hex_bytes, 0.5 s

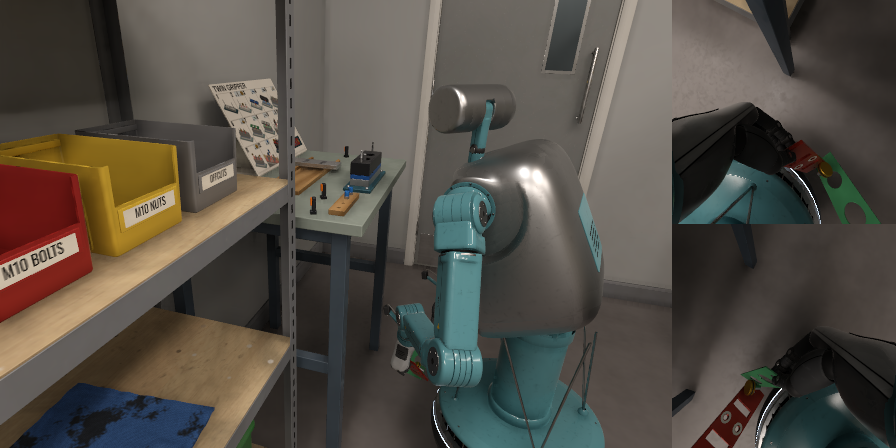R 347 860 1186, -45 67 -59, 35 74 57, 0, tips 15 41 123, 23 48 125, 7 50 125. L 240 858 1029, 39 68 62, 40 -73 55, 0, tips 15 -40 123, 24 -51 125, 7 -53 126. Base. Camera 1210, 1 37 93, 100 -3 0

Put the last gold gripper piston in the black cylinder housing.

800800800800800800FFF8008008008008008008038077FF800800800800800800FFF8107FC803800800800800800800A18079966
